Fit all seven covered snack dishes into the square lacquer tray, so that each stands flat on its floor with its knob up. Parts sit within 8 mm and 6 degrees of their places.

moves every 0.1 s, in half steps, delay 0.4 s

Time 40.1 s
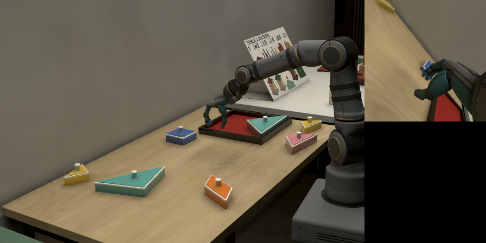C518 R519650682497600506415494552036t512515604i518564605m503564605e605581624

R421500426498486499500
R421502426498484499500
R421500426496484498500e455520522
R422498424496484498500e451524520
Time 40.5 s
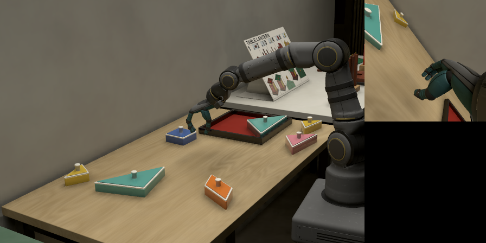C518 R505649668498600505410496544036t512515604i518564605m503564605e600582627

R422498424497486501500e447526515
R421500423497486501500
R419500422498486499500
R421500423498484499500
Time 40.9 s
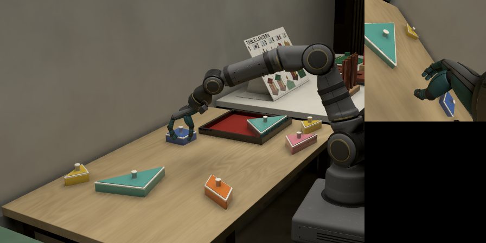C518 R490649654499600503406498535036t512515604i518564605m503564605e591586630

R426500426498486499500
R431500433497486501500
R436500440497488501500
R444506446497488501500
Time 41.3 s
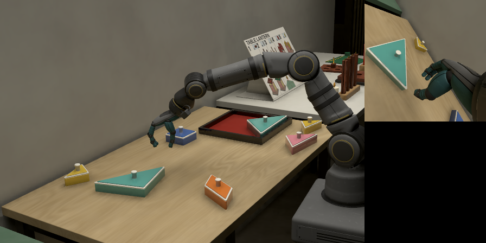C518 R476649639500600502403499526036t512515604i518564605m503564605e580592631

R452512453498490499500
R466524466
R479536480
R490538493499498502500
